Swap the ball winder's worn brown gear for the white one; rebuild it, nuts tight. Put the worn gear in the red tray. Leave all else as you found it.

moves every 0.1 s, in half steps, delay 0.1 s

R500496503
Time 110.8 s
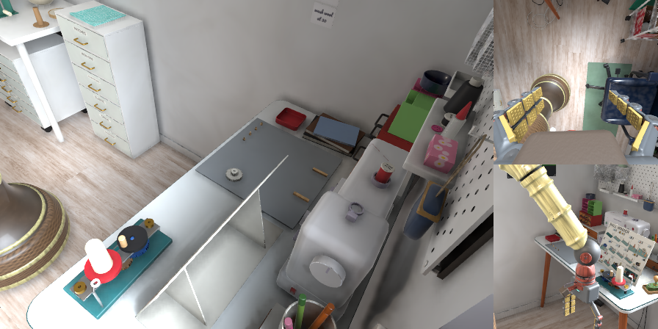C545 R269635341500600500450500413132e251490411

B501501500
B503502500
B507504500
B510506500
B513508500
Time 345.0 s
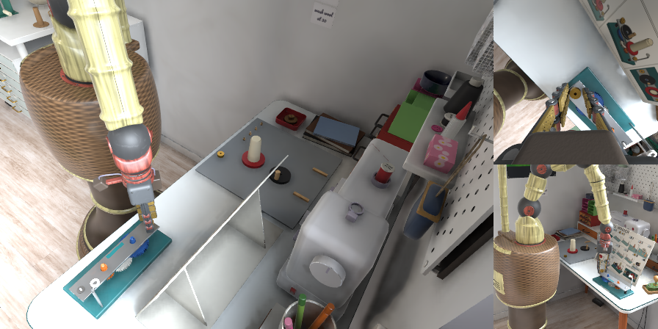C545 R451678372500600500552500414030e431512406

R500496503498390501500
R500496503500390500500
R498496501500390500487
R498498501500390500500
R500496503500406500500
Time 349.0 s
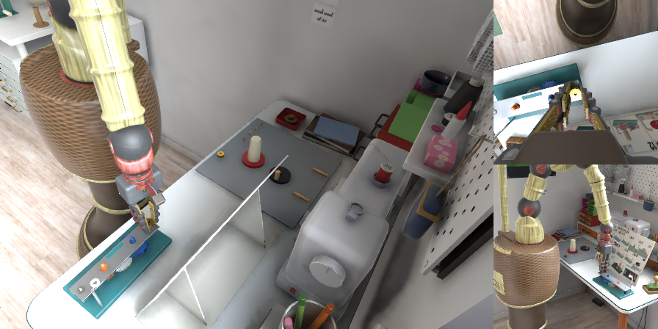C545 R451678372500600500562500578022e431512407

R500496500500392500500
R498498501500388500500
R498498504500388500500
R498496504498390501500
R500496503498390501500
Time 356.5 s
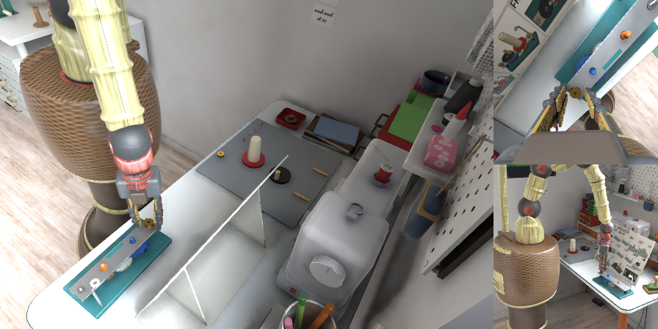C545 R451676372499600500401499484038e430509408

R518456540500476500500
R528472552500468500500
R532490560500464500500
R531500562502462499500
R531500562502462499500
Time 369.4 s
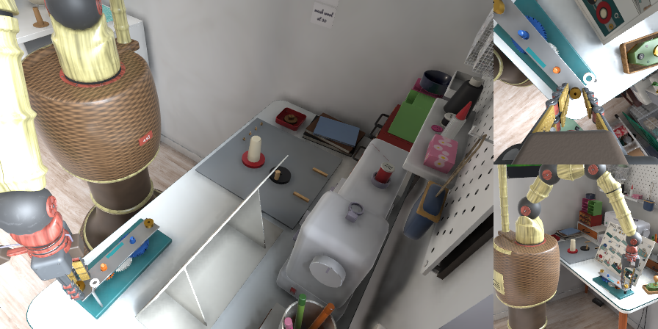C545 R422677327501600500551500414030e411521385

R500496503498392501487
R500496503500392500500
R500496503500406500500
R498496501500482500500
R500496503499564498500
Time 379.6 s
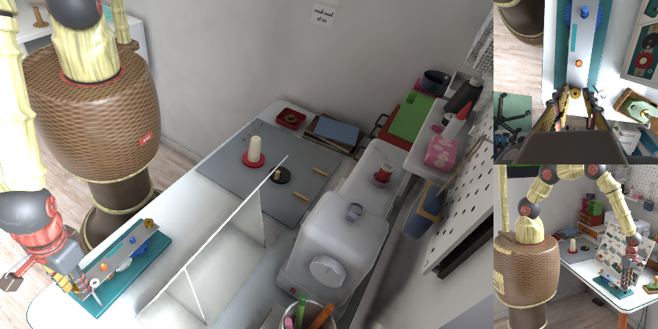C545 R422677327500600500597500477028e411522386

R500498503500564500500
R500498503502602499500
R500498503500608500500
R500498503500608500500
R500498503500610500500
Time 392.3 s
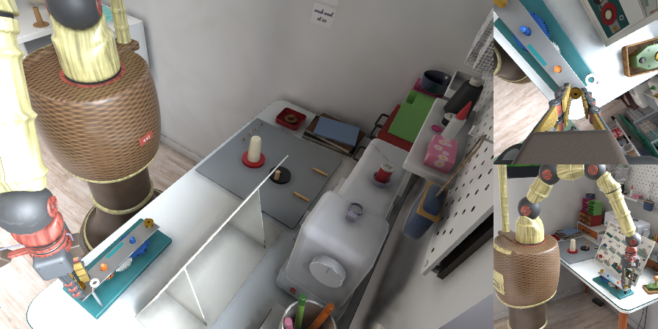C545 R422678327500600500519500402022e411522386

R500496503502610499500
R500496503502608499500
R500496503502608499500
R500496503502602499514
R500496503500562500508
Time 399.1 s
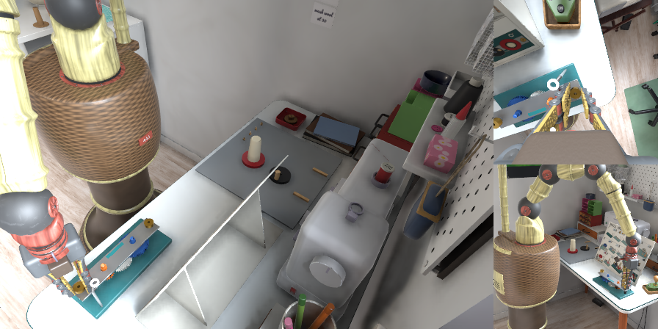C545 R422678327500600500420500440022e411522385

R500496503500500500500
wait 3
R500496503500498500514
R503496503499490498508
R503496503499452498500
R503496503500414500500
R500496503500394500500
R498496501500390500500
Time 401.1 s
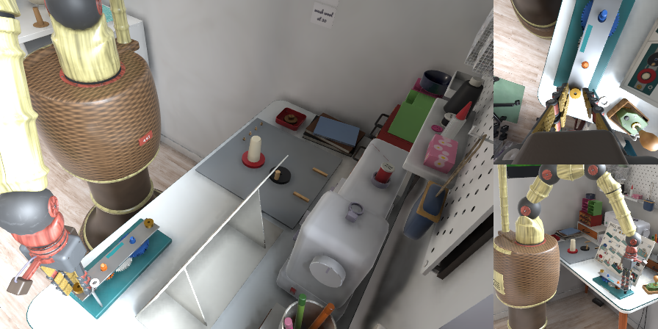C545 R422678327500600501600500494029e411522385

R500496503
R500496503499500498500
hold
hold
R500496503500546500500
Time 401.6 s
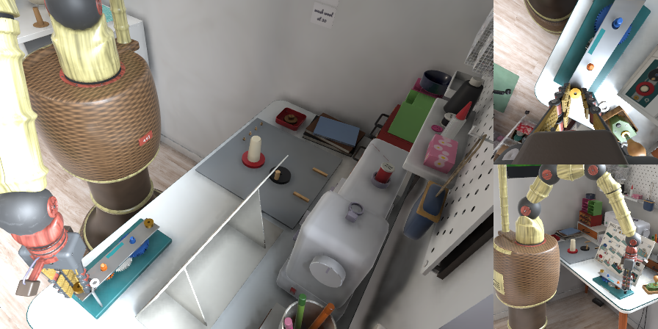C545 R422678327500600500600500499022e411522385

R500496503500592500500
R500496503500608500500
R500496503502604499500
R500496503502580499500
R500496503500478500500
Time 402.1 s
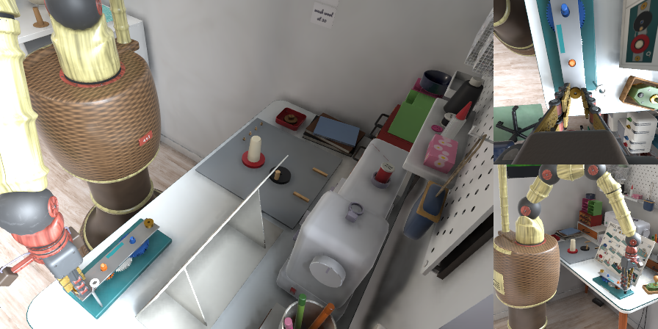C545 R422678327500600500568500427022e411522385

R500496503498450501500
hold
hold
hold
R500496503500536500490
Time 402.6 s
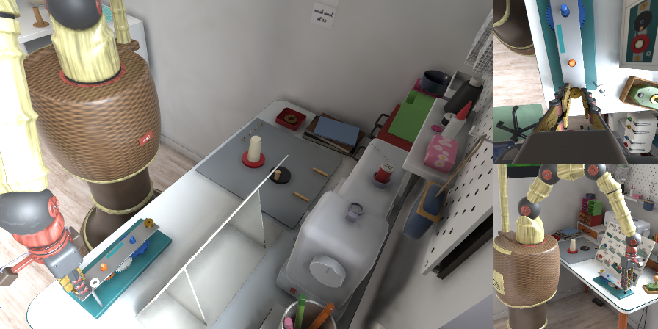C545 R422678327500600500579500439022e411522385

R500496503500570500500
R500496503499572498500
R500496503499558498500
R500496503500534500500
hold
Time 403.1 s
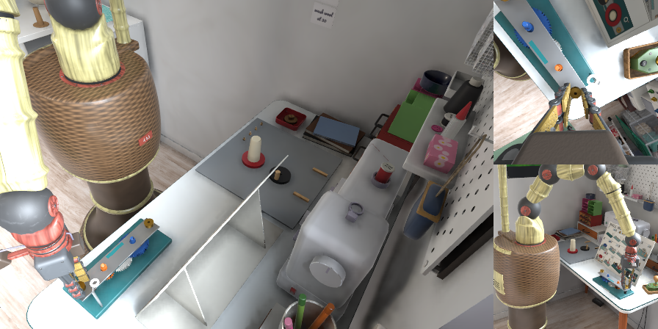C545 R422678327500600500539500408022e411522386

hold
hold
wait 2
R501496502500516497500
R501496502500532497500
R501496502500534500500
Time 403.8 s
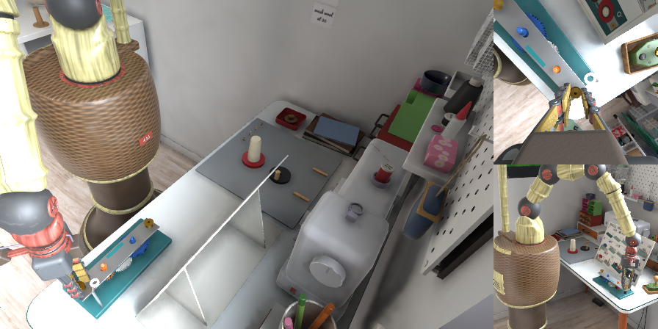C545 R422678327500600500528500404022e411522385

R503496503500528500500
R503496503499516498500
hold
hold
R500496503500500500500
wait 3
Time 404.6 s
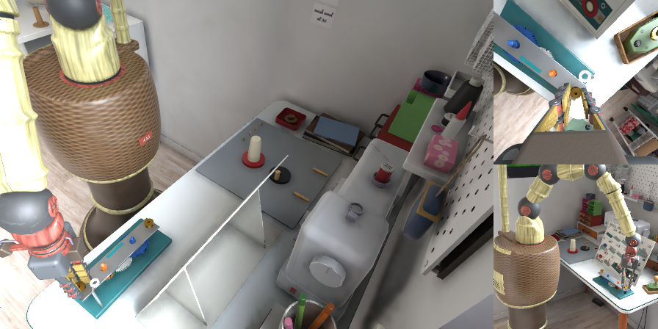C545 R422678327500600500516500401022e411522386

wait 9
R500496503500500500514
R500496503500500500508
hold
hold
hold
hold
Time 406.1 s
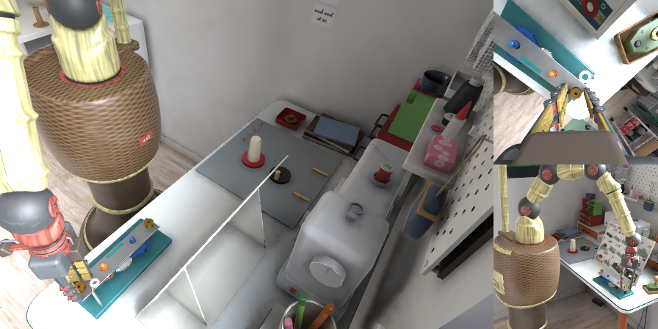C545 R422678327500600500516500401034e411522386

hold
hold
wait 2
R500480503499502498500
R501460502
R501434502
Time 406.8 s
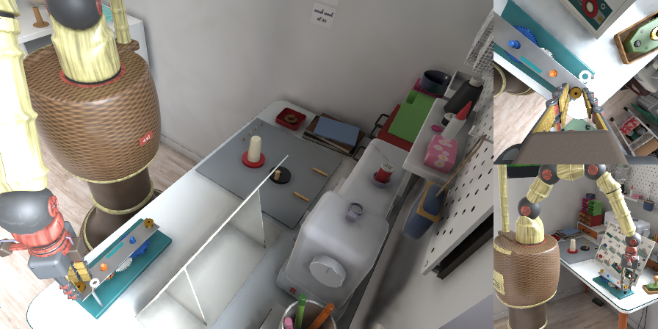C545 R422675327500600499515499401030e411519387

R505418509500498500540
R524422529500494500540
R545438554501490502540
R560468569501488502540
R570490577503486500540
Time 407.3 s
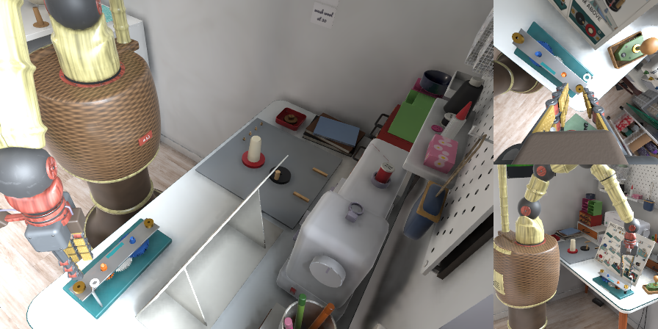C545 R429658334500600499520499402036e414506400

R574504582502484499540
R572502580502482499540
R572502583502484499534
R572502583502484499500
R573504585502484499500
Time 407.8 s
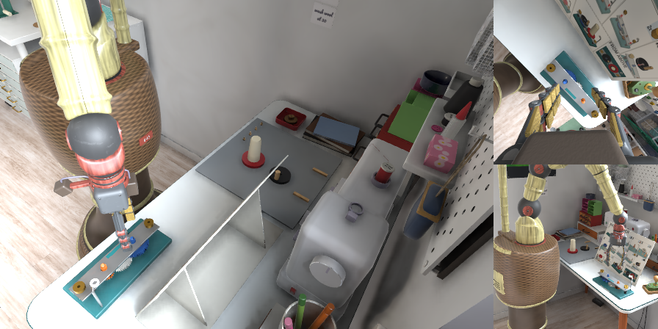C545 R449659356499600499534500406079e425502410

R574502582502484499500
R572504583502484499500
R572502583502484499500
R573504585502484499500
R574502582500484497500
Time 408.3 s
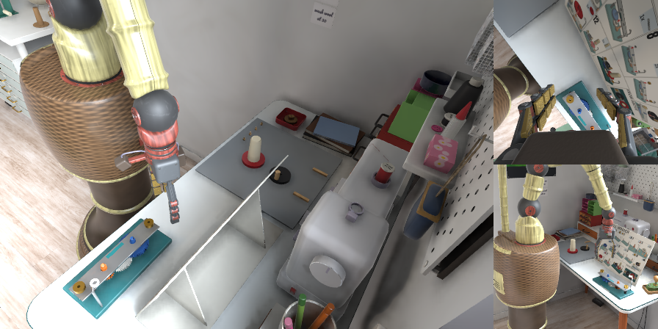C545 R469660378499600499548500412090e437501421

R574502582502484499500
R572502583503484497500
R574504582503484497500
R574504582502484499500
R577504579502482499500
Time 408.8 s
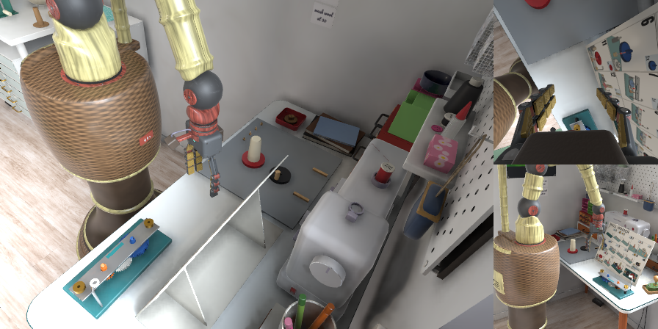C545 R489661399499600499560500420090e448502432

R578502575503482497500
R583502569503484497500
R587502563502484499500
R591504557502484499500
R595504551503484497500
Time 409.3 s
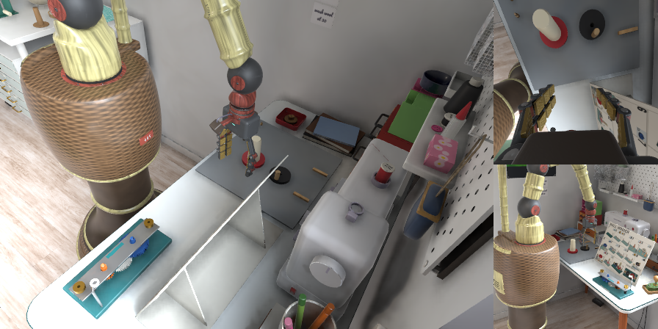C545 R512663418499600499572500431090e461507442

R598502546502484496500
R597504541500484497500
R596510540502484499500
R590520537502484499500
R565540524500488497500
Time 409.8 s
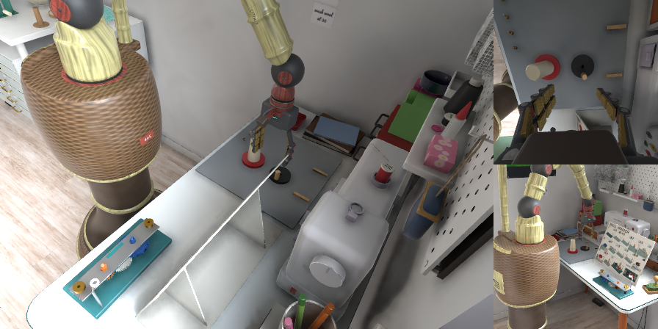C545 R538665430499600499582501442090e475517448

R534558513
R511552504
R502532499
R499514498
hold
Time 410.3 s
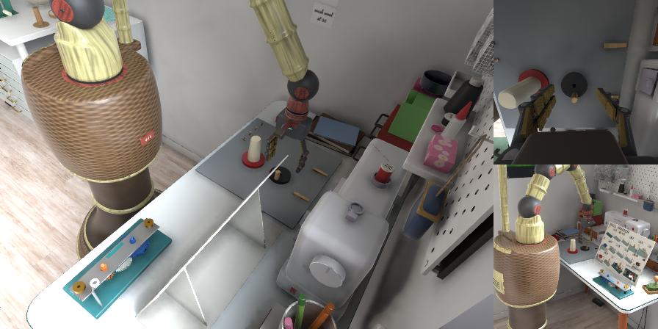C545 R546677433499600499584500445090e482526448

hold
hold
hold
R496496498
R495496497
R495496497
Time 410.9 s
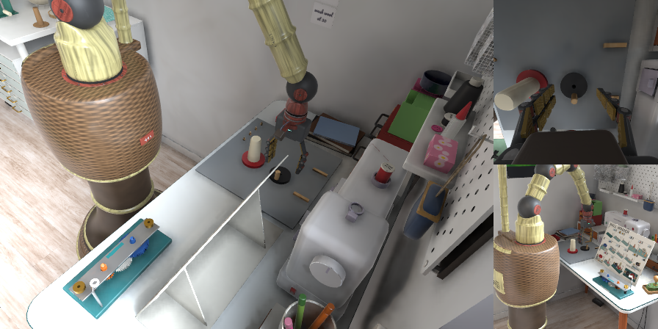C545 R546678432500600499584500445090e482526448

hold
hold
R496510501500498500500
R493524504
R493540504
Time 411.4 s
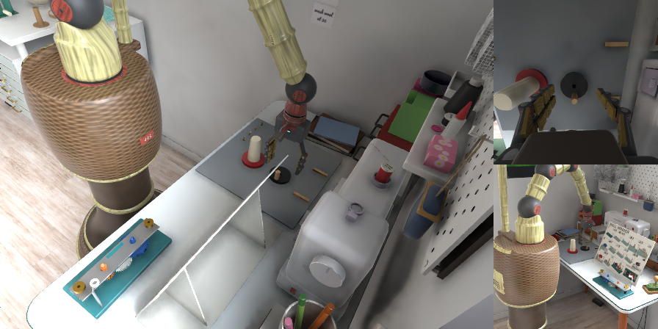C545 R545681433500600499584500446090e483528448

R498546501
R497538500
R497524500
R497510500
hold
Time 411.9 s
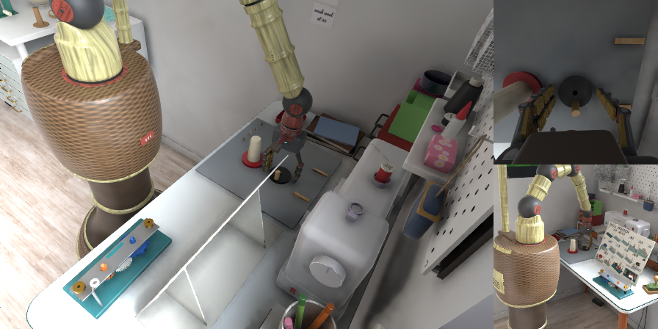C545 R545690433500600499584500446090e486535447

hold
R499494498502500499472
hold
R497496500500500500500
hold
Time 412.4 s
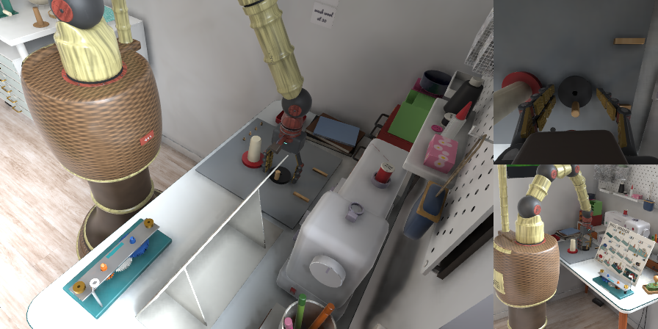C545 R545690433500600500584500446090e486534447

hold
hold
hold
hold
hold
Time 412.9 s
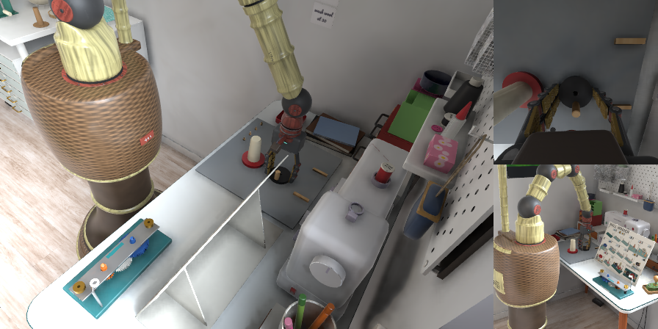C545 R545690433500600500584500446072e486534447

hold
hold
hold
hold
hold
R496480498
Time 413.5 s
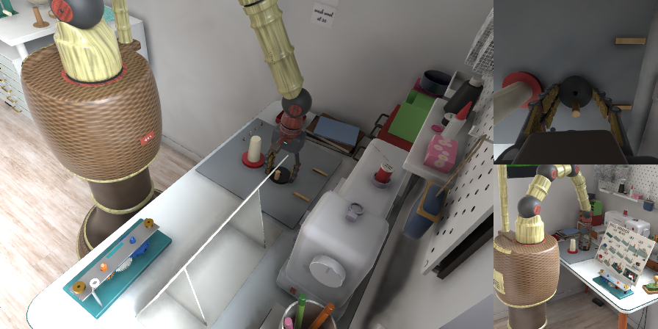C545 R545690433500600500584500446071e486534447

R492462496
R475444489
R453440482
R429452471
R407472463
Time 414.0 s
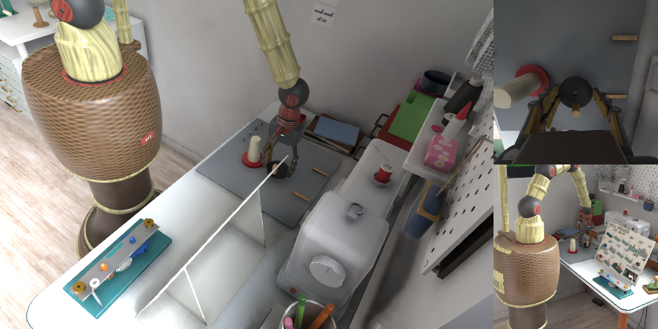C545 R538679430501600499584499446071e477522445

R400482458
R402482457
R402482454
R404484450
R407484445
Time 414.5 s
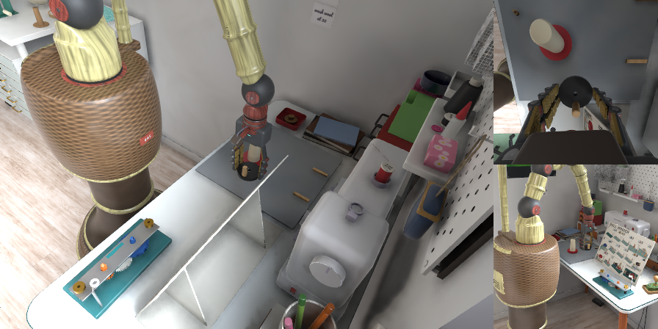C545 R512674419501600500584499446071e463512438

R409484438
R412482432
R415482430
R417484429
R419484427
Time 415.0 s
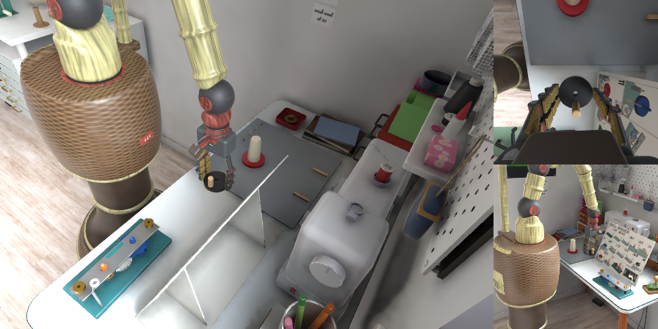C545 R488670402501600500584499446071e449507427

R422482425
R420484423
R420484423
R422482425
R422482425
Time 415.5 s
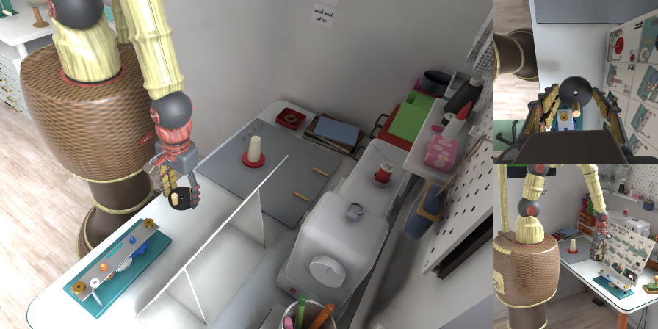C545 R467667382501600501584500446071e435504417

R422482425
R420486426
R424494428
R441520445
R462544464
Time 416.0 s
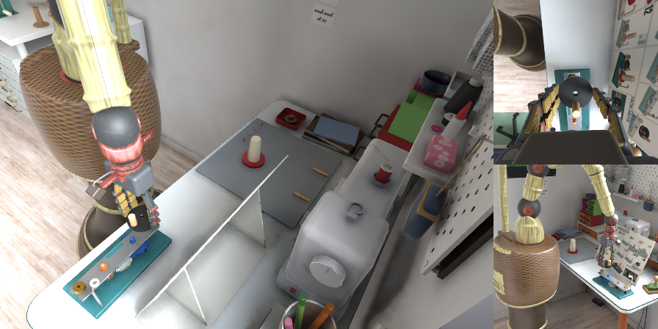C545 R446664362501600501584499446071e423505407

R482548484
R496532495
R500514500
hold
R498496501
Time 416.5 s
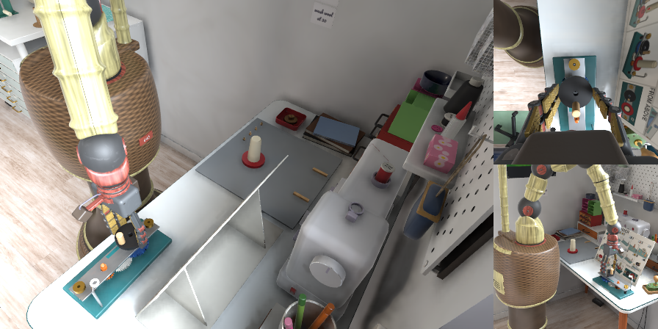C545 R443674359500600500584500446071e424511402

hold
hold
hold
R501496504
R502496506
hold
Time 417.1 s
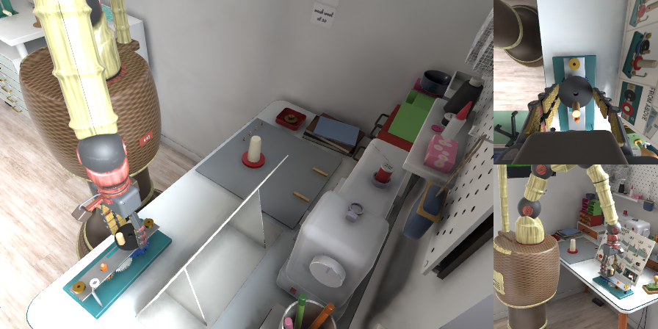C545 R443674359500600500584500446071e424511402

hold
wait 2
R500500503
R500502503
R500506503
R498508501
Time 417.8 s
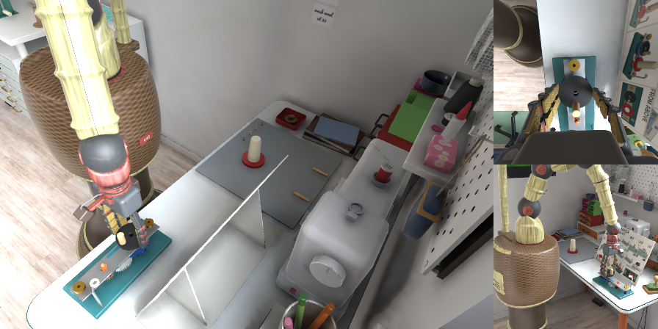C545 R443675359500600500584500446071e425512401

R500508503
R500508503
R498508504
R498506504
R498504501
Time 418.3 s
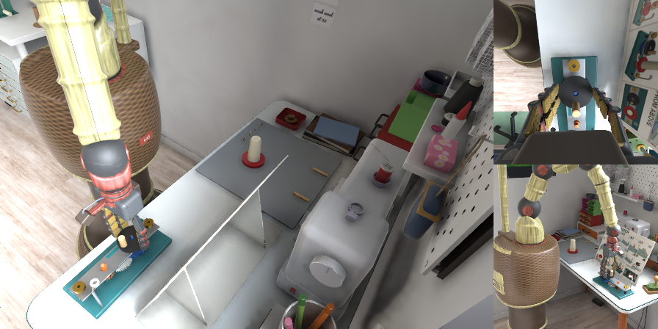C545 R443677359500600500584500446071e425514400

hold
hold
R498498501
hold
hold
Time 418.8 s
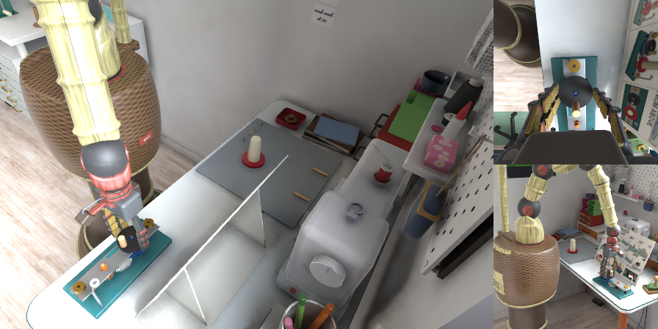C545 R443677359500600500584500446071e425514400

hold
R500496503
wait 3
R498496501500500500518
hold
hold
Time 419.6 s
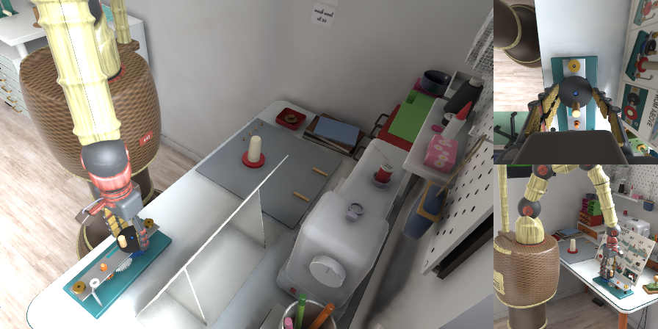C545 R443677359500600500584500446071e425514400

R500496503
hold
hold
hold
hold
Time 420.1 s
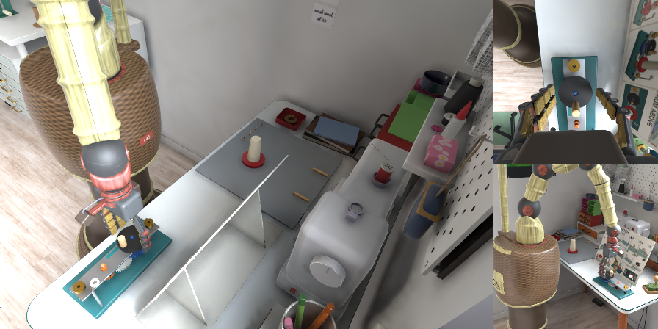C545 R443677359500600500584500446089e425514400

hold
hold
hold
R497496503
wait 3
R501486504
R505472506498500501508
R515452518
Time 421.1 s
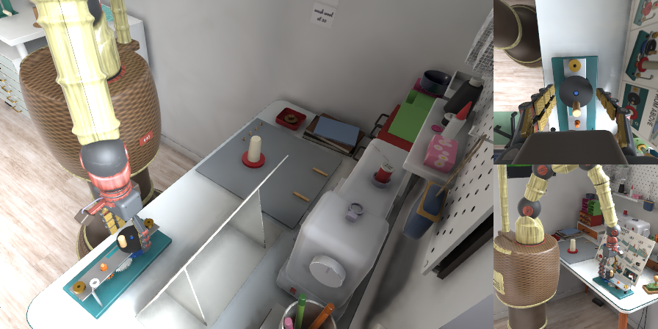C545 R443676359500600500584500446089e425512402

R528444537500500500500
R546452555
R560470572
R568480581
R569484580
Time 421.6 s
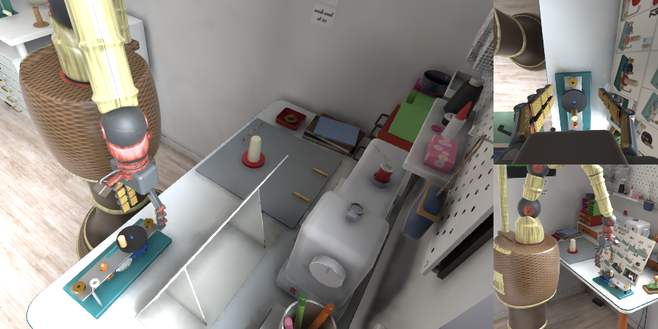C545 R455665373499600499584500446097e431503415

R568484579
R567482580
R568482581
R568482581
R568484581
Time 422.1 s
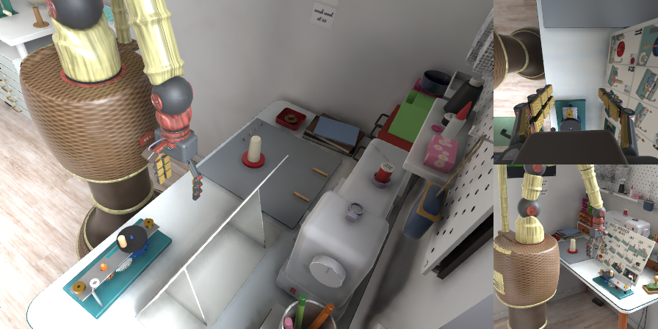C545 R473661394499600499584500446097e440499429

R567484580
R568484579
R568482579
R567482580
R567484580
